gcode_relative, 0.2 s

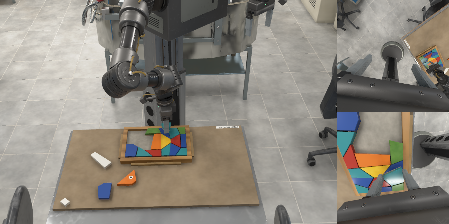R 250 -308 76, 0 0 -100, -84 54 0, 52. L 379 78 437, 0 0 -100, 0 -100 0, 110. Base. Camera 1272 -1156 1172, -60 51 -61, 66 75 -2

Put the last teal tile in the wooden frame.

T1 G91 G1 X-33.4 Y-36.1 Z-3.4 A0.0 B0.0 C-3.8 S42.6
